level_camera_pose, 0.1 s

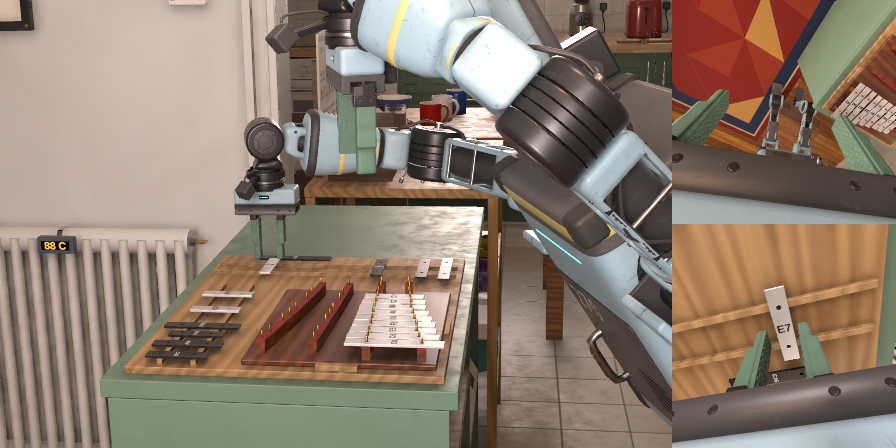R -137 551 1966, 1 100 0, -99 1 16, 30. L 16 235 1240, 0 100 0, -15 0 99, 110. Base. Camera 600, -1 25 97, 100 3 0
R466638742501600500401501516030 L504559560500600500485500599110 B500500500

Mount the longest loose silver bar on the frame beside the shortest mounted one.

R466640741
